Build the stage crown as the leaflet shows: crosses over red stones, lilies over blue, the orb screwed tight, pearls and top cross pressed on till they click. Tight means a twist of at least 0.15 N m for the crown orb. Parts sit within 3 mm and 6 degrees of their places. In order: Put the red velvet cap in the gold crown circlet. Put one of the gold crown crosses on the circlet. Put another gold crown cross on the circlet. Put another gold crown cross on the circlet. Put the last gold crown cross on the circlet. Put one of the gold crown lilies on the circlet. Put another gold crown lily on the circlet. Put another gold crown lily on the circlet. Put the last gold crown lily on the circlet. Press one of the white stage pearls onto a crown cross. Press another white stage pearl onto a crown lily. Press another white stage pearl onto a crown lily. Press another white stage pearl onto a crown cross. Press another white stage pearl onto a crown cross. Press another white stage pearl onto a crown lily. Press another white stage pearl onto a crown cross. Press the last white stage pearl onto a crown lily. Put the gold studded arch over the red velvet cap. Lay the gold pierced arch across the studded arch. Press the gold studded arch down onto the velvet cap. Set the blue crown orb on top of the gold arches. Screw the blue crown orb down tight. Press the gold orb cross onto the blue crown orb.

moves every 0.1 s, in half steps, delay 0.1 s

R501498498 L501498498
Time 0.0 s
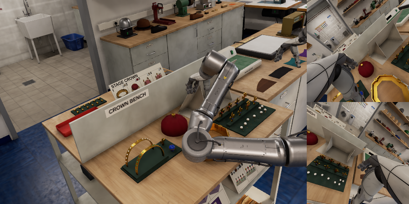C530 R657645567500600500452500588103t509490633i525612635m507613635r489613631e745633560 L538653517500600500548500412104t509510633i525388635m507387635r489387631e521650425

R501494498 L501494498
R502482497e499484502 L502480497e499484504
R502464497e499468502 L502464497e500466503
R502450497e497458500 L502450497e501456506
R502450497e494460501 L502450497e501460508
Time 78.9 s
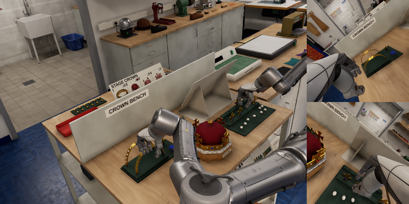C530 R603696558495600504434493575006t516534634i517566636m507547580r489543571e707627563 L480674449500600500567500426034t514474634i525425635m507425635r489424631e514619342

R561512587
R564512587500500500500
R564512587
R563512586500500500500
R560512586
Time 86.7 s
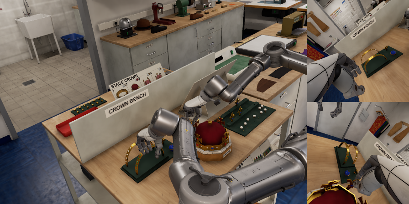C530 R526692519492600500400492505000t518544632i518556633m507549568r488546560e636627554 L480674449500600500567500426034t514474634i525425635m507425635r489424631e514619342

Rt504532483
Rt504532483
Rt504532483
R503500500498502501500t504532483
R503504503498506504500t504532483
R503506503498508507500t503532483
R503506503t503532483
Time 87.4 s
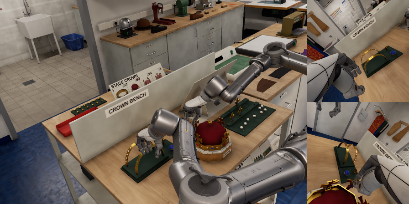C530 R526693520491600500401491507000t518544632i518556633m507549568r488546560e637628555 L480674449500600500567500426034t514474634i525425635m507425635r489424631e514619342

R500506503t503532483
R498506501t503532483
R500506500t503532483
R503506500t503532483
R506506500t503532483
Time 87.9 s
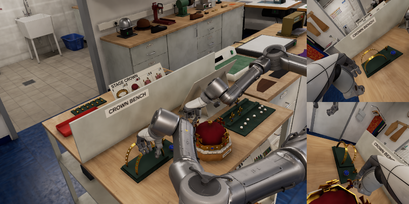C530 R525695520489599499401489509000t518544632i518556633m507549568r488546560e637631555 L480674449500600500567500426034t514474634i525425635m507425635r489424631e514619342

R506508500t503532483
R504508499t503532483
R503508500t503532483
R503508500t503532483
R503508500t503532483
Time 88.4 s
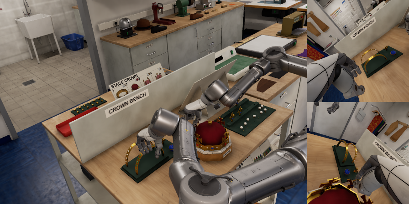C530 R526698520489599499401489509000t518544632i518556633m507549568r488546560e637634555 L480674449500600500567500426034t514474634i525425635m507425635r489424631e514619342

R504508499t503532483
R504508499t503532483
R504506499t503532483
Rt503532483
Rt503532483
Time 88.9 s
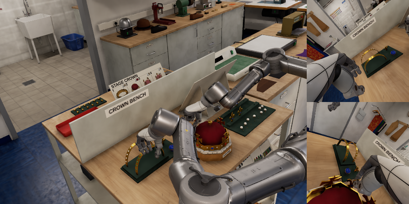C530 R526700520489599499401489509000t518544632i518556633m507549568r488546560e637636555 L480674449500600500567500426034t514474634i525425635m507425635r489424631e514619342

Rt503532483
Rt503532483
Rt502520491i504480490
Rt500504499i500496499
Rt500499500i500501500
hold
Rt500500499i500500499
Ri500500499
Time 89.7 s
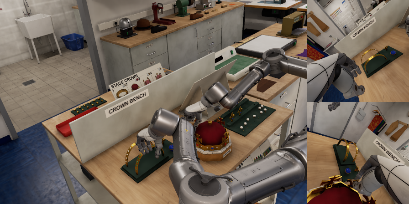C530 R526700520489599499401489509000t517541632i518558634m507549568r488546560e637636555 L480674449500600500567500426034t514474634i525425635m507425635r489424631e514619342

R503496500t500499500i500501500
hold
hold
hold
R503476500t500498501i500502501m500500502r500499504
R504452502t499496501i499505501m500500505r501497507
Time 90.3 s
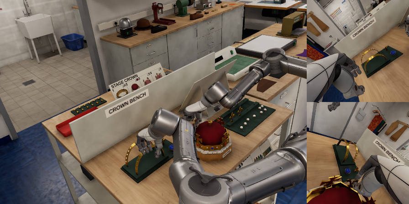C530 R526700520489599499401489509000t517540632i518559634m507549568r488546560e637636555 L480674449500600500567500426034t514474634i525425635m507425635r489424631e514619342

R516442513500504500500t499496501i499506501m500499505r501497507e512452505
R531446526500510500500t499497501m500499508r500499506
R552470545500514497500i499502501r500500504
R567498563500518497500t500499501m499500505
R574512571499518498500i500501500
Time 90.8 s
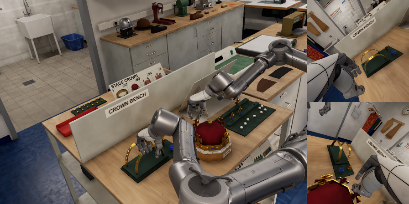C530 R533689528490599501402490517005t516535634i517566635m507547578r489543570e644626558 L480674449500600500567500426034t514474634i525425635m507425635r489424631e514619342

R575514573499518498500m500500502r500500501e568500521
R574512571500518497500
R573510569500518497500
R574512571499518498500
R575514573500518497500
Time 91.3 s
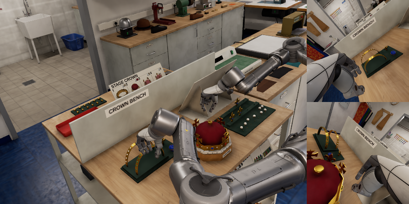C530 R553692548491600501407491534006t516535635i517567635m507547580r489543571e664627564 L480674449500600500567500426034t514474634i525425635m507425635r489424631e514619342

R574514571500518497500e566496507
R574512571500518497500
R574512571500518497500
R574512571500518500500
R574512571500518500500e557498496
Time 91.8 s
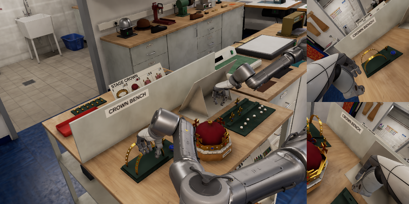C530 R572696568493600503414492550006t516535635i517567635m507547580r489543571e683628566 L480674449500600500567500426034t514474634i525425635m507425635r489424631e514619342

R574512571500518497500
R574512571500520497500
R574512571500520497500
R573512569502518499500
R571512568500518500500e542494490
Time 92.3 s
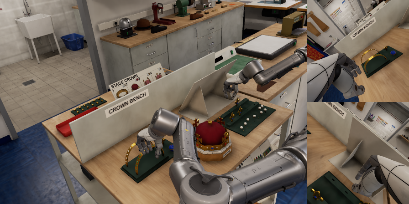C530 R592700588495600503424494565006t516535635i517567635m507547580r489543571e700627564 L480674449500600500567500426034t514474634i525425635m507425635r489424631e514619342

R567512563499516498500
R558510556500514497500
R540514537502510499500
R523516520502506499500
R512510508500504500500
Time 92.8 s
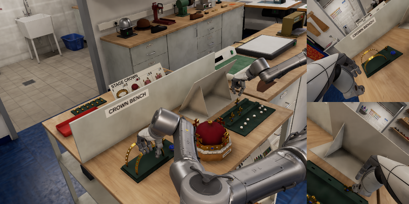C530 R606704603496600504432495573006t516535635i517567635m507547580r489543571e709627562 L480674449500600500567500426034t514474634i525425635m507425635r489424631e514619342

hold
hold
hold
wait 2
R499498498
hold
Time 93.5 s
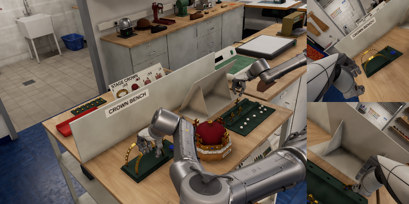C530 R607705603496600504433495574006t516535635i517567635m507547580r489543571e709628562 L480674449500600499567500426034t514474634i525425635m507425635r489424631e514619342

R500500497
hold
hold
hold
R503520500t500501499
R503540500t501506498i500496499m500500499r500500499
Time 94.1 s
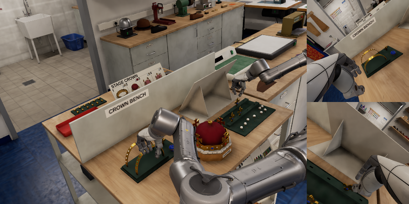C530 R607705603496600504433495574006t516535635i517567635m507547580r489543571e709628562 L480674449500600500567500426034t514474634i525425635m507425635r489424631e514619342

R503544500t500501500i499500500m499500500r500501500
R503536500t500502500i500498500r500501500
R503520497t501510497i502490497m500500498r500500498
Rt502519493i503481493m500500496r500500497
Rt499495501i499503501m500500501r500499501
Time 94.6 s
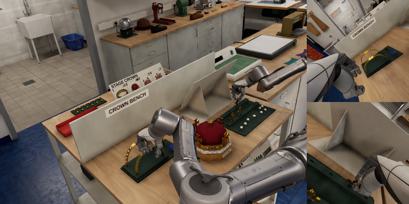C530 R607715604496600504433495574000t517541633i518562634m506547580r489544571e708634563 L480674450500600499567500426034t514474634i525425635m507425635r489424631e514619342

R502498499t499498501i500502501
Rt501515494i503487494m500500499r500500499
Rt504532485i506470485r500500497
Rt504533482i506469482m500500497r500500497
Rt504532483m500500497r500500497
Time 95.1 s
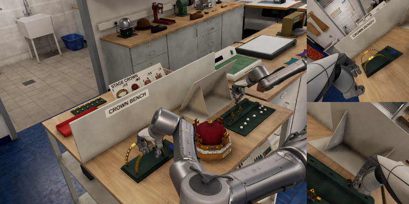C530 R607715604496600504433495574000t518545632i519558633m507547578r489543569e708634563 L480674449500600499567500426034t514474634i525425635m507425635r489424631e514619342

Rt504533482i507469482m500500497r500500497
Rt504533482m500500497r500500497
Rt504533482m500500497r500501497
Rt504533482i507469481m500500497r500501497
R502494499t504533482m500500497r500501497
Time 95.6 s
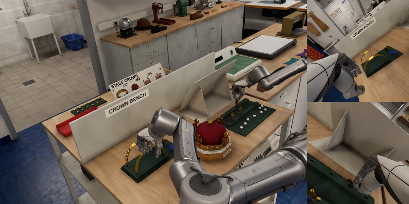C530 R607715603496600504433495574000t518545632i518557633m507548573r489544564e708634563 L480674449500600500567500426034t514474634i525425635m507425635r489424631e514619342

R502474499t504533482m500500497r500501498e496480501 Le497504505
R499452496500502500500t504533482m500500497
R487438482500508500500t504533482m500501497r500502499
R470438465502516499500t504533482
R449454444502522499500t504533482
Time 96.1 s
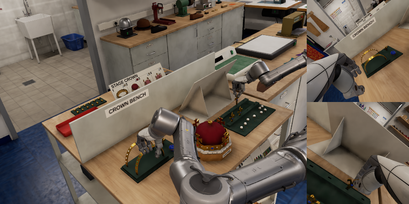C530 R606706602496600504435494576000t518545632i518557633m507548568r489546561e708629563 L480674450500600499567500426034t514474634i525425635m507425635r489424631e514619342

R433472428500526500500t504533482e429504516
R427482421500526500500t504533482e411506516
R425482419502526499500t504533482
R427482418502526499500t504533482
R427482418500528500500t504533482
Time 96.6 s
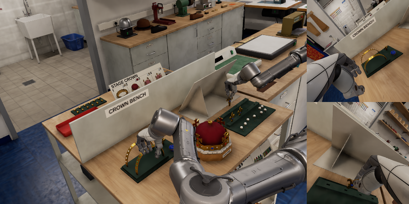C530 R589698584497600506455494589000t518545632i518557633m507549568r489547560e690629566 L480674449500600499567500426034t514474634i525425635m507425635r489424631e514619342

R428482419500528500500t504533482e381502496
R428482419502526499500t504533482
R427482421502526499500t503533482
R428484419500528500500t503533482
R428482419500528500500t503533482e378500462
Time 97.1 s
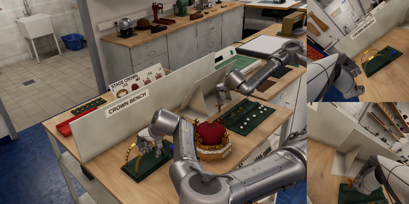C530 R569694562498600507479493597000t518545632i518557633m507549568r489547560e660631564 L480674449500600500567500426034t514474634i525425635m507425635r489424631e514618342

R430484421502526499500t503533482e380478452
R435482427502522499500t503533482e389452445
R445486436500520500500t503533482e405438442
R467500462500514500500t503533482e435456455
R491514487500508500500t503533482e472488479
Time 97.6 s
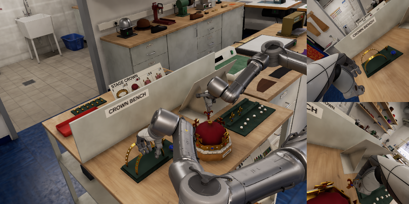C530 R551690542500600507502493600000t518545632i518557633m507549568r489547560e630622550 L479674449500600499567500426034t514474634i525425635m507425635r489424631e514618342

R503512500t503533482e488502492
Rt503533482
Rt503533482
Rt503533482
Rt503533482
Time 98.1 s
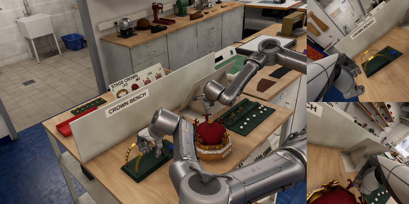C530 R549692540501600507506493600000t518545632i518557633m507549568r489547560e626620547 L480674450500600499567500426034t514474634i525425635m507425635r489424631e514618342

R506502500500502503500t503533482
R510506502500504506500t503533482
R510508502t503533482
R507506502t503533482
R507504502t503533482
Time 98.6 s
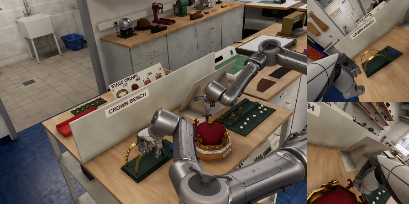C530 R550694541498600507507493599000t518545632i518557633m507549568r489547560e627622548 L480674449500600500567500426034t514474634i525425635m507425635r489424631e514618342

R505504503t503533482
R504506502t503533482
R502508499t503533482
R503508497t503533482
R503508497t503533482
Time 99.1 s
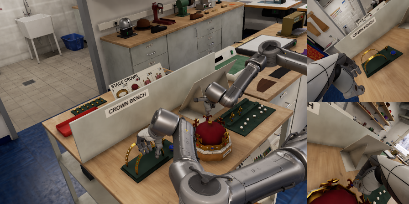C530 R550696541498600507507493599000t518545632i518557633m507549568r489547560e627623549 L480674449500600500567500426034t514474634i525425635m507425635r489424631e514618342

R503508500t503533482
R503508500t503533482
R504506499t503533482
R503506500t503533482
R503508500t502533482
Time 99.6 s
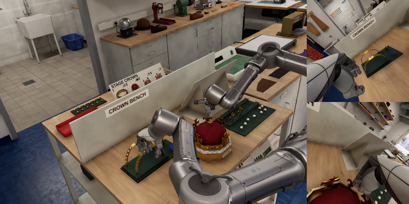C530 R550698541499600507507493599000t518545632i518557633m507549568r489547560e627625549 L480674449500600500567500426034t514474634i525425635m507425635r489424631e514618342

R504508499t502533482
R504504499t502533482
Rt502532482
Rt502532482
Rt502533482
Rt502532482
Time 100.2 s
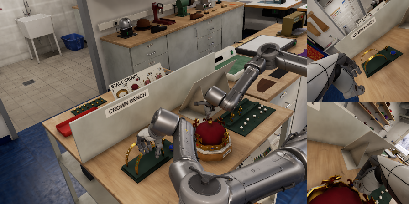C530 R550700541498600507507493599000t518545632i518557633m507549568r489547560e627626549 L480674449500600500567500426034t514474634i525425635m507425635r489424631e514618342

Rt502532482
Rt502532482
Rt502532482
Rt502532482i507468480
Rt502532482
Rt502532482
Rt502532482
Rt501522490i504478489
Rt500505498i501495498
Rt500499500i499500500
Ri499500500
Ri500501500
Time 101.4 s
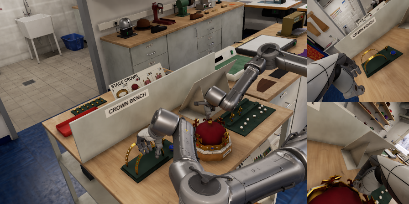C530 R550700541498600507507493599000t517543633i518558634m507549568r489547560e627626549 L480674449500600500567500426034t514474634i525425635m507425635r489424631e514618342

Rt500500499
Rt500499499i500501499
Ri500501499
hold
Rt500498501i499506502m500499503r500499503
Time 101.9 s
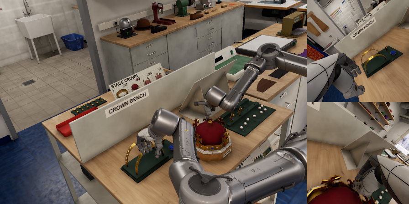C530 R550700541498600507507493599000t517541632i518560633m507549568r489547560e627626549 L480674449500600500567500426034t514474634i525425635m507425635r489424631e514618342

Rt499496502i499505502m500498513r500497511
Rt500505499i501495498m500498510r500497508
Rt499496502i499501501m500500508r500499506
Rt499496501
hold
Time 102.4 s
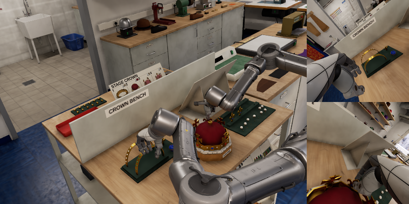C530 R550700541498600507507493599000t517541633i518561634m507547579r489544570e627626549 L480674449500600500567500426034t514474634i525425635m507425635r489424631e514618342

Ri500501500
R506486500
R506466500
R508450503500498500500t500499500i500501500e510466502
R515442508500492500500
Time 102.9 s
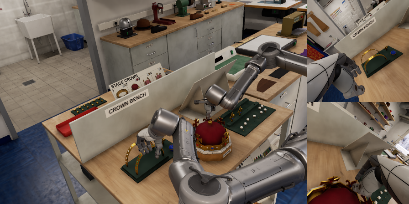C530 R551697541498600507507493599004t516536634i517565635m507547581r489544571e628624549 L480674449500600500567500426034t514474634i525425635m507425635r489424631e514618342

R535460520500482500500
R561490537499474498500
R580514550499468498500e598498547
R582520553500466500500e609500544
R583522550499468498500e611506537
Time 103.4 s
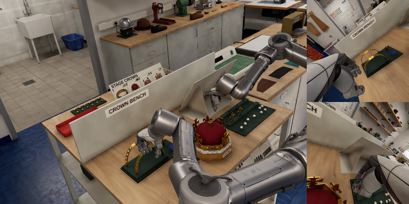C530 R562691549498600507488493599005t516535634i517566635m507547581r489544571e645618557 L480674449500600500567500426034t514474634i525425635m507425635r489424631e514618342

R583522550499468498500e614506529
R583522550500468500500
R583522550498468501500
R584522552497468500500
R584522552499468498500e615502496
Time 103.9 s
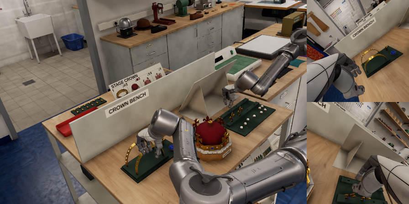C530 R584697563497600506458493591005t516535634i517566635m507547581r489544571e677619565 L480674449500600500567500426034t514474634i525425635m507425635r489424631e514618342

R578522549500470500500e604498490
R569518544500474500500
R553518534498480501500
R533520520498486501500
R515516508500492500500
